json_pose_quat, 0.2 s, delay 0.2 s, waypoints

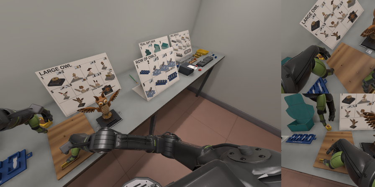R 339 202 71, -19 68 -71, 96 27 -1, 10, tips 15 29 125, 15 65 126, 6 43 74, -10 40 67, -22 39 60. L 465 265 152, 0 -1 -100, -100 0 0, 41, tips 15 -19 124, 24 -75 125, 6 -75 125, -10 -41 66, -22 -39 59. Base. Camera 99 -28 552, 68 -27 -68, -37 -93 0
{"right": {"position": [0.339, 0.202, 0.071], "rotation": [0.306, -0.561, -0.734, -0.228], "gripper": 0.010, "thumb": [0.015, 0.029, 0.125], "index": [0.015, 0.065, 0.126], "middle": [0.006, 0.043, 0.074], "ring": [-0.010, 0.040, 0.067], "little": [-0.022, 0.039, 0.060]}, "left": {"position": [0.465, 0.265, 0.152], "rotation": [0.002, 0.708, -0.706, 0.002], "gripper": 0.041, "thumb": [0.015, -0.019, 0.124], "index": [0.024, -0.075, 0.125], "middle": [0.006, -0.075, 0.125], "ring": [-0.010, -0.041, 0.066], "little": [-0.022, -0.039, 0.059]}, "base": [0.000, 0.000, 0.000]}

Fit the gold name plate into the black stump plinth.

{"right": {"position": [0.339, 0.200, 0.071], "thumb": [0.015, 0.028, 0.125], "index": [0.015, 0.064, 0.126], "middle": [0.006, 0.044, 0.074], "ring": [-0.010, 0.041, 0.066], "little": [-0.020, 0.039, 0.060]}, "left": {"position": [0.466, 0.263, 0.153], "rotation": [0.000, 0.711, -0.703, 0.002], "gripper": 0.042, "thumb": [0.015, -0.018, 0.124], "index": [0.024, -0.074, 0.125], "middle": [0.006, -0.074, 0.125], "little": [-0.021, -0.039, 0.059]}}
